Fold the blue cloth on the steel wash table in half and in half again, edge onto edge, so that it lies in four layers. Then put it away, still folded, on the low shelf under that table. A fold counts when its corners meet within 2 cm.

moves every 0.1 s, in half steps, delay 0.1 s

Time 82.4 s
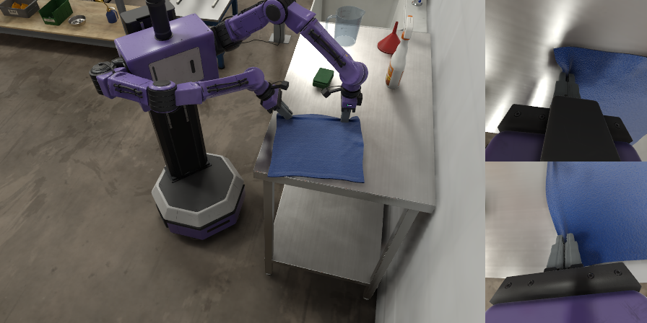C550 R532760522562578491486500401003e425700488 L583761515501600499485500401004e522666557

hold
L501506502501500502490
hold
hold
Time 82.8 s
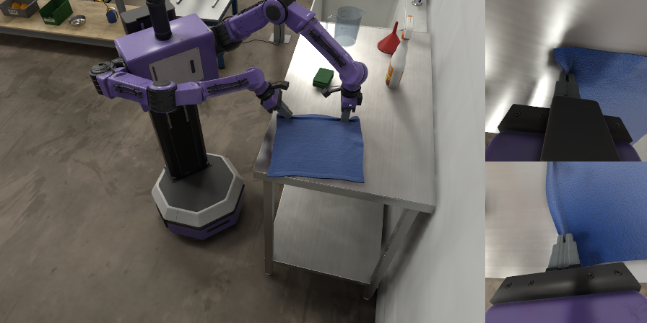C550 R532760522562578491486500401003e425700488 L583761515500600499485499401003e522666557

L502506499
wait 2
R500488500 L500488500
R499468498 L502466499
R500444496 L501440497
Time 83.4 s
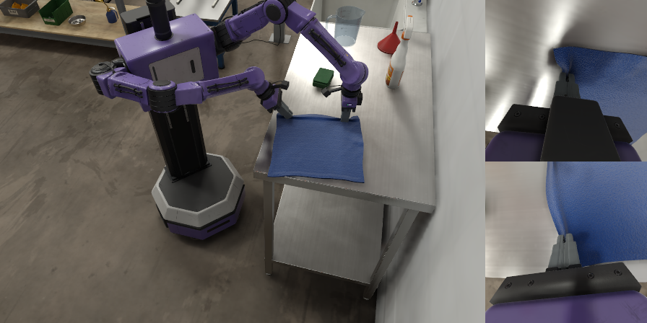C550 R532759522562578491486500401003e425700488 L583761515500600500485500401003e523666557

R498424494 L498418494
R495410493 L495406493
R497404493 L496400491
R498404490 L499400492
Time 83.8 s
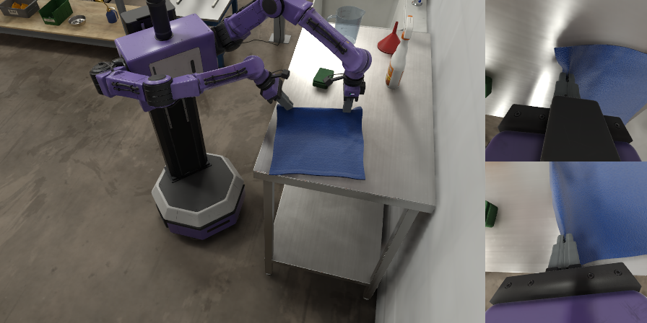C550 R532747521561578491486500401003e423694487 L583748514500600499485499401003e519661559

R500408489 L501404491
R499424492 L500420494
R499444496 L498442494
R499470498 L499468496
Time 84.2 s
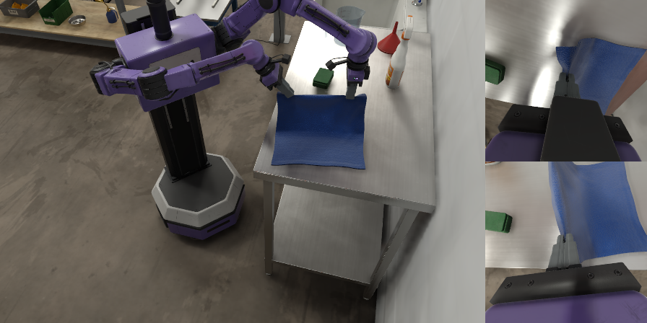C550 R531730519561579491486500401003e421687488 L583730513500600499485499401003e516658561

hold
hold
R500500500
hold
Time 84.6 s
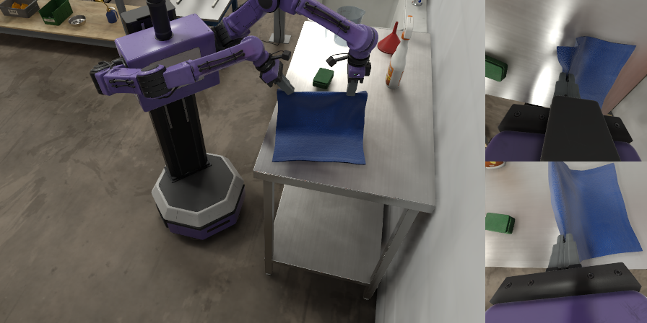C550 R531726519561579491486500401003e421685489 L583726512500600500485500401003e516657561

hold
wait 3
R496500478496502501500 L497504482497498497500
R490502452493504503500 L492508462491498495500
R486502420488506503500 L487516434486496491500
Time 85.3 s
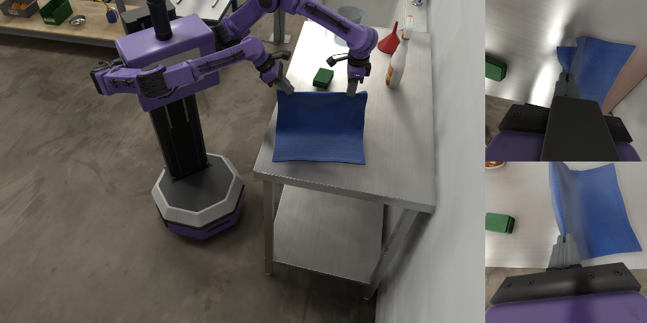C550 R531726518561579491486500401003e421685488 L583726512500600500485499401003e516658561

R481506398486506501500 L484524416480496488500
R480520388484508502500 L482534406478496487500
R480536390482508503500 L482542406476496488500
R482550404484508502500 L486550415479498489500
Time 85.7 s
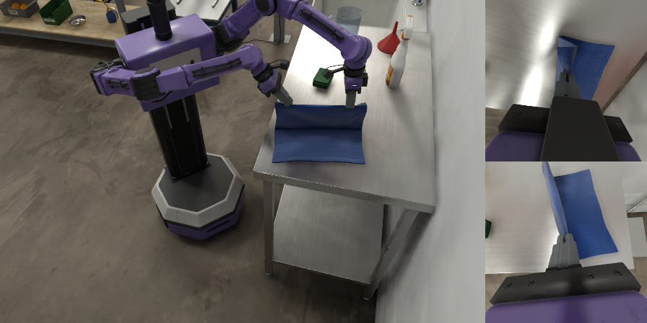C550 R529727504560578483482492402003e416684483 L581730500505599491487491401003e514658556

R486558420486506501500 L489554427481498490500
R488564436490504502500 L490556442484498493500
R490564448492504501500 L492556452487498494500
R491562461 L493556460490498495500
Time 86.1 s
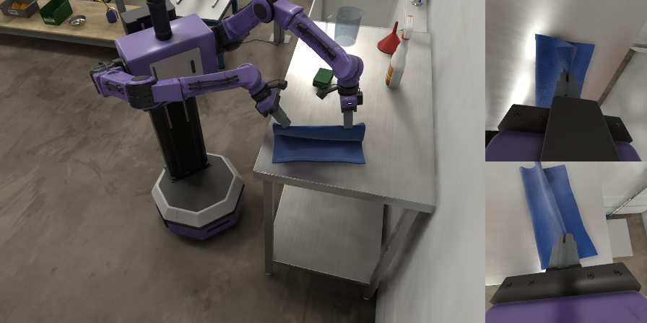C550 R526738485558577473478482404003e413688478 L578741484512597478488480403003e513662551

R494558468496502501500 L495554465492498497500
R494556474 L495550472
R496552478 L496544474
R495546483 L496538478
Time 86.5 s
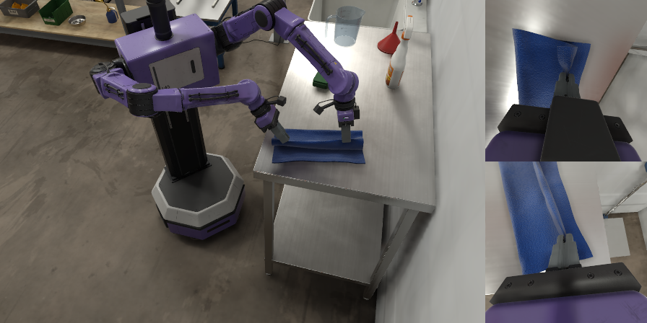C550 R525749478557576470477480405003e413693476 L577751477514595474489475404003e514666546

R496540484 L497532482
R496526491 L498520490
hold
hold
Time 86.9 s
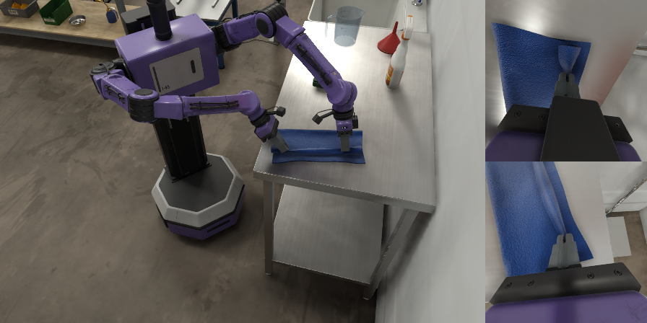C550 R524757475557576470477480405003e412697474 L576757473515595474489475404003e515670543

hold
hold
R500500500499500498540 L500500500499500498540
R500500500499500498540 L500500500499500498540
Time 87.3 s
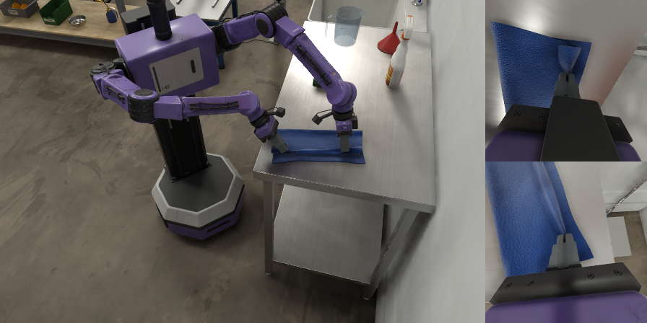C550 R524757476557576470477480405003e412697474 L576757473515595473488475404003e515670543

R500500500498500501540 L500500500500500500540
R500500500498500501526 L500498500498500501525
hold
hold
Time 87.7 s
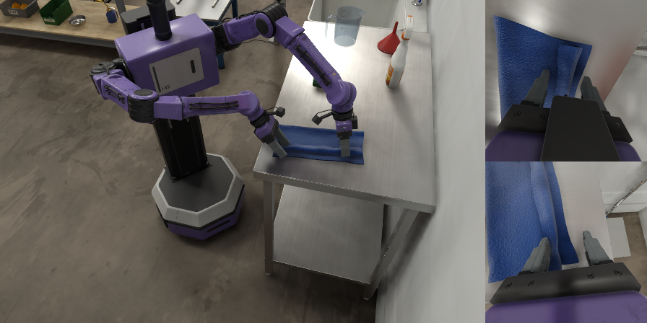C550 R524757475558576470477479405060e412697474 L576757473515595473488475404060e515670543

R500502500
R499496503 L501498502
R501490502 L501494502
R499492487 L499496487
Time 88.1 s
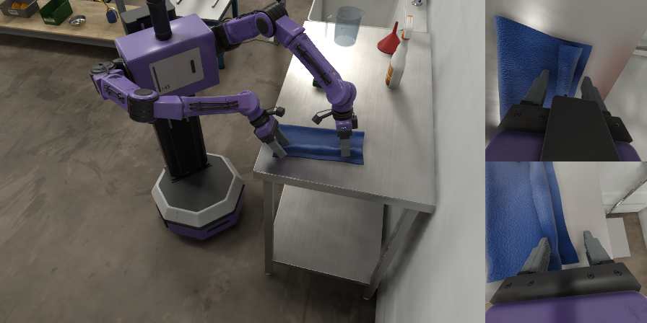C550 R524756475558576469477479405062e412697474 L576757474515595473488474404061e515670544

R498498468 L497498469
R496498450 L494500453
R494494442 L494496446
R494482442 L495486444
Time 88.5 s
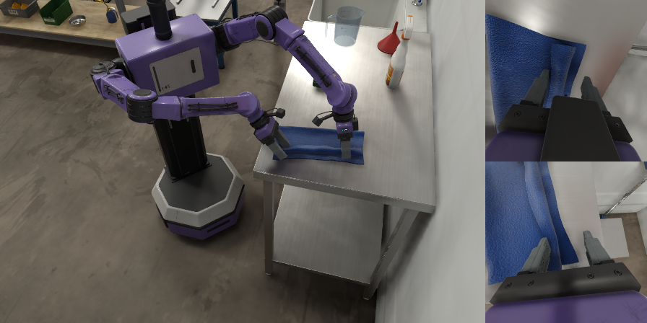C550 R524756471558576469477479405062e411697473 L576756469515595473488474404061e515672541

R495466444 L496470446
R494444453 L496452452
R487428460503502501500 L499440464500502500503
R456428470507508506500 L503442486501514497500
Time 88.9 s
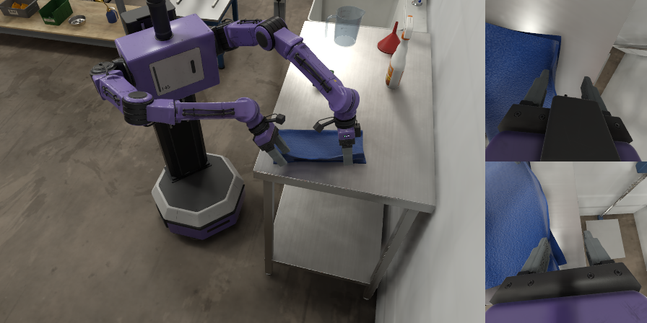C550 R523752462558576469477479405062e408696471 L575753460515595473488474404061e514679536

R423434474513514512500 L509452507505530496503
R393446480517520517500 L516470524506544493500
R379454481518522519500 L519482531508554493503
R372460481519524521500 L519492538508558493500
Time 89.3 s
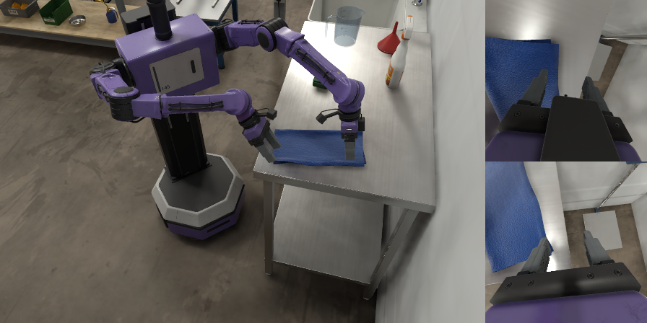C550 R511738455551581471471484406062e399688468 L577743459513595473473477406066e516679538

R372460479521524522500 L521496541508560493503
R371460482521524522500 L521498543508560493500
R371460482521524522500 L523496543510560492503
R371460484521524522500 L521496543510560492500
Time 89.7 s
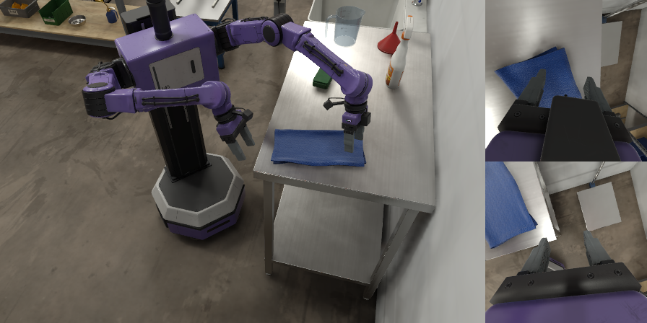C550 R488730452537589475459491409062e383680465 L580742466507596474439484422072e521678543

R371460482521524522500 L521496543510560492503
R371460482521524522500 L521498543508560493500
R369458483521524522500 L523496543508560493503
R371458484521524522500 L524496544510560492500
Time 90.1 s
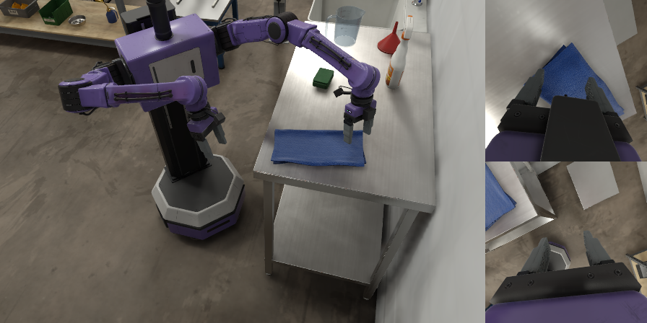C550 R464722448522596482446497416062e368675465 L584741474503597478413491451078e525679547

R371458484521524522500 L524496544510560492500
R378460485521524522500 L521498541509556494500
R387462486519522521500 L519498538509550494504
R412470489515518516500 L514498529507540495500
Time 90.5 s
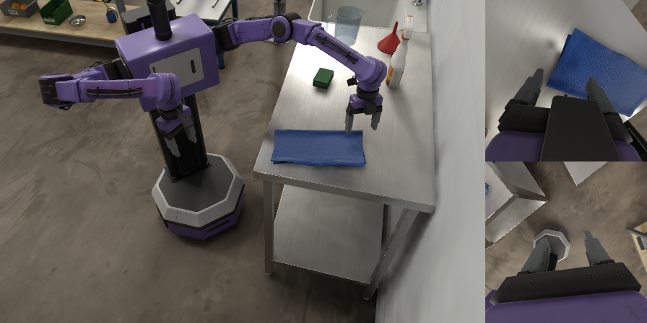C550 R444715446510599491436500423062e355672468 L588740481500598482402497482081e528681550

R437480492509512512500 L510498520505528496500
R464490495506506509500 L506500510501516497500
hold
hold
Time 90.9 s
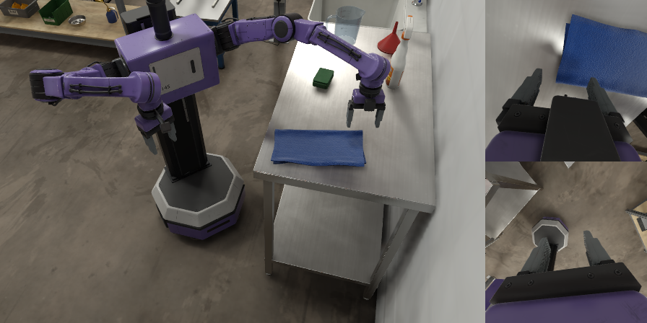C550 R428710444501600500428501430062e349670471 L591740486499599486400500507085e530682551

L500500500
hold
hold
hold
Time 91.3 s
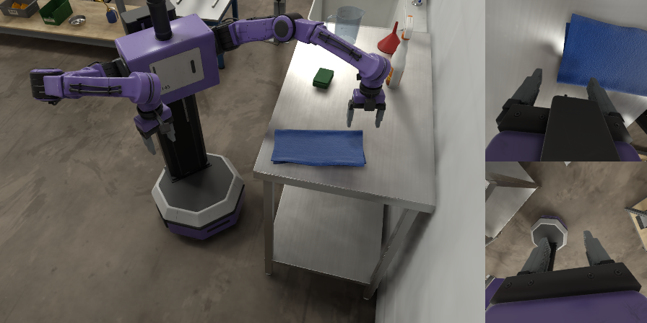C550 R428710444500600500428500430062e349670471 L591740486499599486400500508085e530682551

L488504485
L474512472500498500500
L454520449498498501500
L441526433496498500500
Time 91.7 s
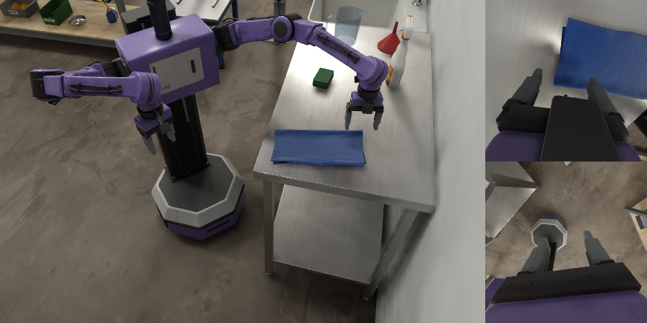C550 R428710444500600500428500430062e350670471 L589741484499599486400500507085e529682550

L430530420494498500500
L424534416494496500500
L423534414494496500500
L426534415
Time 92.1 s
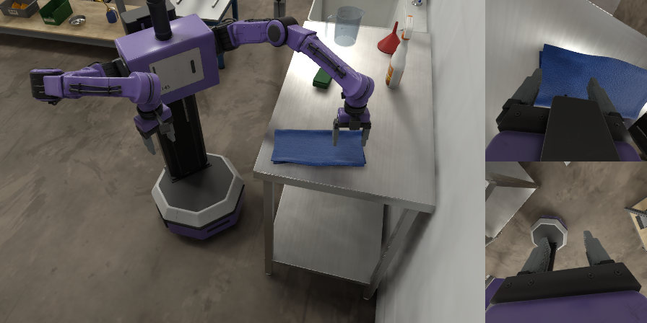C550 R428710444500600500428500430062e350670471 L575747469499598483400500505085e524681544

L435534427496498500500
L447534441496498501500
L465538464496498501500
L482542481
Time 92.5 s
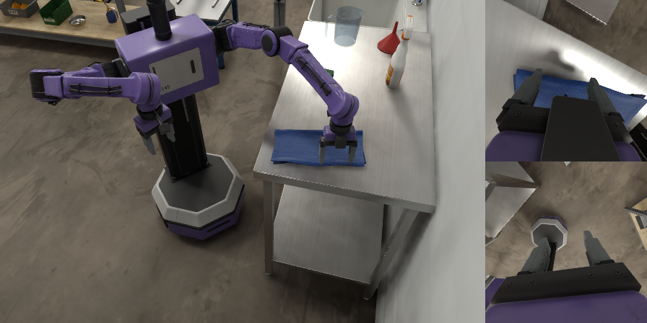C550 R427710443500600500428500430062e350670471 L564754456499598480400500504085e519685537

L494544496
L499538503
L501524508
L503510512
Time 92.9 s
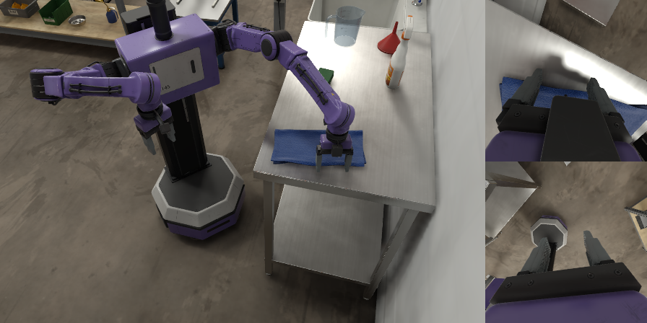C550 R428710444500600500428500430062e350670471 L562761455499598480400500503085e518688535

L503502514499498498500
L506502515500496500500
L507502517
L507502517
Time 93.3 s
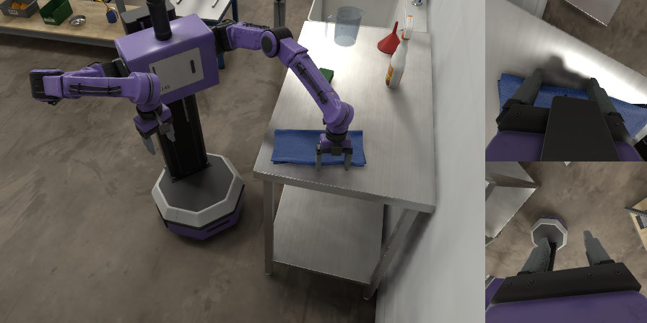C550 R427710444500600500428500430062e349670471 L563762457500598479400500502085e519686536

L503502512500498500500
hold
hold
L501502502
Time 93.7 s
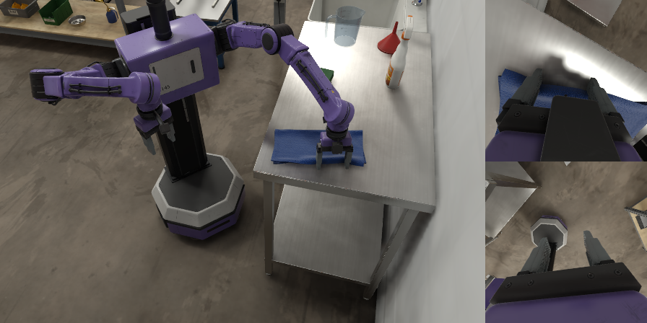C550 R428710444500600500428500430062e350670471 L563762459500598479400500501085e519684538

hold
L501498502
L501482497
L503462497
L510436503500502500500
L523422515
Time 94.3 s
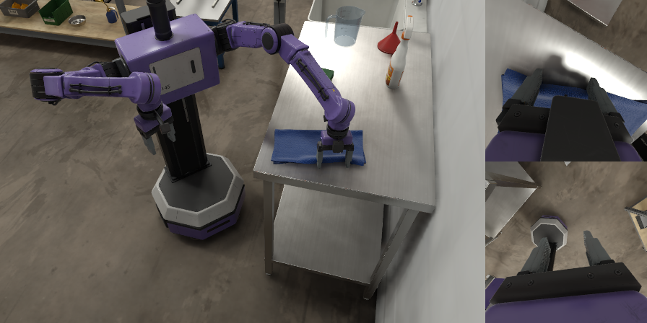C550 R428710444500600500428500430062e350670471 L564760459500598479400500501085e519684538

L546430542502504499500
L567450566504504500500
L581466582504506500500
L583472586
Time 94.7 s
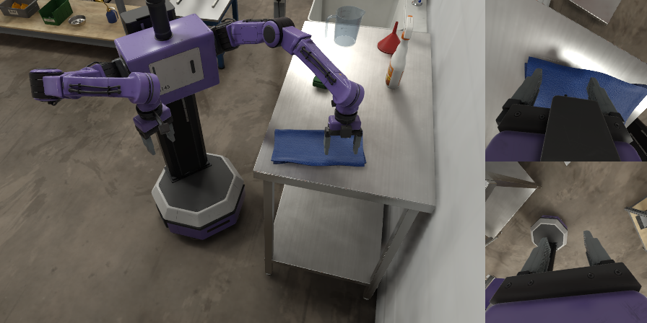C550 R427710443500600500428500430062e349670471 L569748463500598480400500503085e522680542

L577474582502506499500
L569476572
L554480556504504499500
R500500500 L539488540
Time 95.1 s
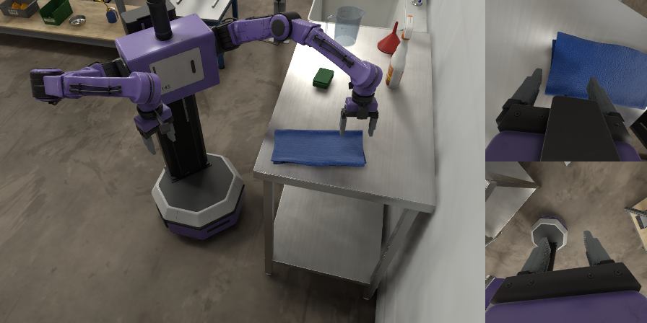C550 R428710444500600500428500430062e349670471 L585742480499598481400500506085e528680550

L520494522
hold
hold
hold
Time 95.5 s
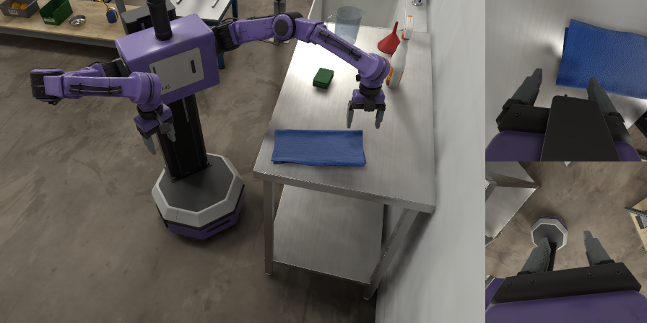C550 R428710444500600500428500430062e350670471 L591740485499598483400500507085e530681552

L499500498
hold
hold
L495516493500502500488
